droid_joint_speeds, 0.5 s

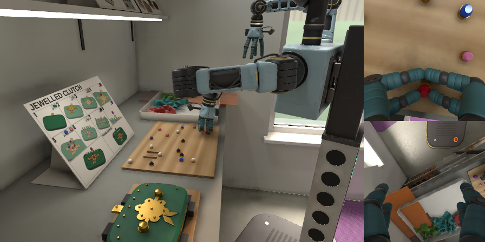R joints -1 140 24 114 -36 85 123, 365 -249 327, 0 0 -100, 0 100 0, 112, tips 19 -66 131, 19 66 131, -19 66 131, -19 -66 131. L joints 84 40 -103 117 -109 82 29, 405 125 12, 11 9 -99, 62 -79 0, 0, tips 19 7 109, 19 -7 109, -19 -13 109, -19 14 109. Torso joints 625. Base. Camera -167 1001 476, 58 -73 -36, -78 -62 0

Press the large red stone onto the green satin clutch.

[0.00, 0.00, 0.00, 0.00, 0.00, 0.00, 0.00, 0.00, 0.000, 0.000, 0.000, 0.000, 0.000, 0.000, 0.000, 0.000, 0.000, 0.000, 0.000, 0.000, 0.02, 0.01, 0.02, 0.02, 0.03, 0.02, 0.00, 1.00, 0.000, -0.002, -0.002, 0.000, 0.004, -0.001, 0.000, 0.003, -0.001, 0.000, -0.005, -0.001, 0.000, 0.000, 0.000, 0.000]
